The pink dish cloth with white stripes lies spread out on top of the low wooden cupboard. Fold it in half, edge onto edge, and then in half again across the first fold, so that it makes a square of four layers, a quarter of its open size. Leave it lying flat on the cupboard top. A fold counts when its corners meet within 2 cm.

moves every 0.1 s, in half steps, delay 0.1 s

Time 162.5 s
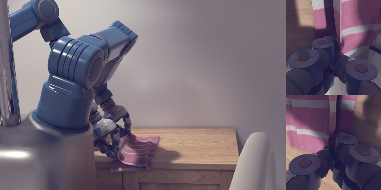C511 R477613641550586492414550512000t500496615i518507619m482506619e479518592 L469613587549587492586450487000t500504615i520496617m481495618e416493588

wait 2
Ri498493496m502494497 Li496508495m502510494
Rt500505496i498495497m502496498 Lt500495496i496506497m502507496
Rt500497499i497501499m502502499 Lt500505500i495496501m502499498
Rt500490501i497506498m502503497 Lt500510501i495491501m502497498
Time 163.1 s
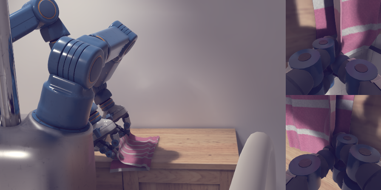C511 R476613641550586492414550512000t500496615i518507619m481506619e479518592 L468613587549587492586450487000t500504615i520497617m481495618e416493588

Rt500489501i497509500m504508500 Lt500511501i495488500m502491500
Rt500488501i497510500m505513501 Lt500512501i494487499m505486502
Ri498506499m503509500 Lt500507501i497489500m504490501
Rt500497500i499502499m501504500 Lt500503500i499495500m502495500
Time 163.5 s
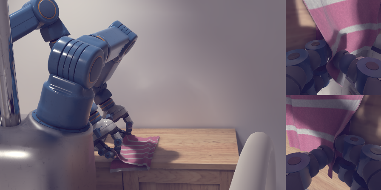C511 R476613641550586492414550512002t500487616i516513618m484510617e479518592 L468613587549587492586450487000t500513616i516490617m483490617e416493588

Rt500499500m500501499 Lt500502500i500497501m500498500
Rt500498500i500502500m499502500 L498498500t500502500i501498501m500498500
R498498500
R496496501t500495500i500505500m500505500 L496496501t500505500i500495500m500495500
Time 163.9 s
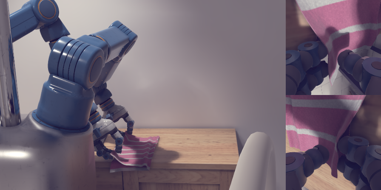C511 R476613641550586492414550512009t500483616i515515617m485515617e479518592 L468613587549587492586450487009t500517616i515485617m485485617e416493588

R494494499t500498500i500502500m500502500 L494496499t500502500i500498500m500498500
R492494499t500494500i500506500m500507500 L492496499t500506500i500494500m500493500
R490494502t500498500i500502500m500503500 L492494501t500501500i500498500m500498500
R492494501t500493500i500508500m500508500 L490494502t500507500i500493500m500493500
